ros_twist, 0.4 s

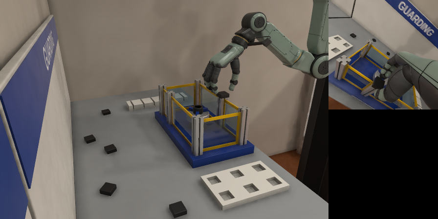R 474 12 198, 2 0 -100, 99 11 2, 53, tips 20 20 149, 27 92 150, 6 92 150, -16 93 145. Base. Camera 900 873 532, -20 -89 -41, -97 23 -4

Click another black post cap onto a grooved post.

twist: {linear: {x: 0.000, y: 0.000, z: 0.020}, angular: {x: 0.00, y: 0.00, z: 0.00}}
gripper: {position: 0.054}
thumb: {thumb_x: 0.000, thumb_y: 0.000, thumb_z: 0.000}
index: {index_x: 0.000, index_y: 0.000, index_z: 0.000}
middle: {middle_x: 0.000, middle_y: 0.000, middle_z: 0.000}
ring: {ring_x: 0.000, ring_y: 0.000, ring_z: 0.000}
cmd_vel: {linear: {x: 0.000, y: 0.000}, angular: {z: 0.000}}
